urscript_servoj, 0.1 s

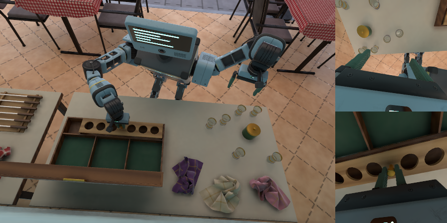R joints 139 19 -89 76 -79 98 -139, 593 -93 102, 0 0 -100, 29 -96 0, 21. L joints 52 137 14 89 141 -115 10, 318 443 384, 0 0 -100, 0 -100 0, 110. Torso joints 254. Base. Camera 926 247 1022, -49 -12 -86, -34 94 6
servoj([2.4289, 0.3338, -1.5592, 1.3243, -1.3845, 1.7079, -2.4279]) # right
rq_move(207) # right
servoj([0.9031, 2.3990, 0.2378, 1.5506, 2.4582, -2.0114, 0.1791]) # left
rq_move(0) # left
set_torso([0.254])
set_base([0.000, 0.000, 0.0000])

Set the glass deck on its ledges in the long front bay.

servoj([2.4224, 0.3351, -1.5618, 1.3241, -1.3896, 1.7021, -2.4305]) # right
rq_move(255) # right
